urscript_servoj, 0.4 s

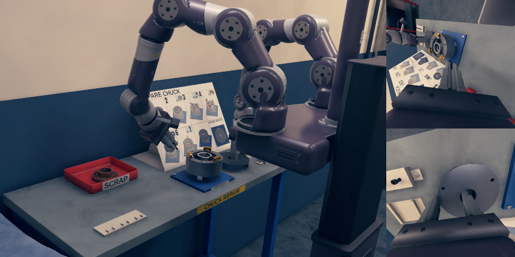R joints 3 38 49 85 -4 8 0, 392 -208 32, 0 -1 -100, -3 100 -1, 52. L joints 27 33 34 99 54 52 -74, 375 187 173, 1 -71 -71, -2 71 -71, 4. Torso joints 857. Base. Camera -486 1050 616, 64 -71 -30, -73 -68 7
servoj([0.0522, 0.6625, 0.8538, 1.4883, -0.0768, 0.1347, -0.0035]) # right
rq_move(113) # right
servoj([0.4694, 0.5706, 0.5881, 1.7347, 0.9366, 0.9138, -1.2848]) # left
rq_move(243) # left
set_torso([0.857])
set_base([0.000, 0.000, 0.0000])

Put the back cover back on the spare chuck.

servoj([0.0431, 0.5418, 0.8323, 1.5814, -0.0029, 0.1853, -0.0666]) # right
rq_move(222) # right
servoj([0.4708, 0.5712, 0.5897, 1.7349, 0.9378, 0.9128, -1.2882]) # left
rq_move(254) # left
